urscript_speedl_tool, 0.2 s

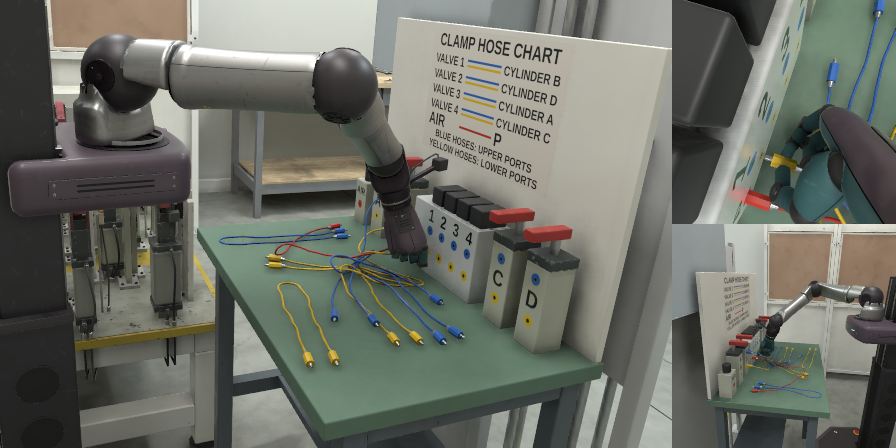R 201 491 1244, 19 75 64, 30 57 -76, 1, tips 17 35 106, 18 57 109, 7 45 62, -10 43 56, -22 42 51. Base. Camera 1393, 2 33 94, 100 -7 0

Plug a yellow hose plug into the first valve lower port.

speedl(in_tool([0.020, 0.001, 0.010, 0.00, 0.00, 0.00]), a=5)
rq_move(255)
set_thumb([0.000, 0.000, 0.000])
set_index([0.000, 0.000, 0.000])
set_middle([0.000, 0.000, 0.000])
set_ring([0.000, 0.000, 0.000])
set_little([0.000, 0.000, 0.000])
set_base([0.000, 0.000, 0.00])
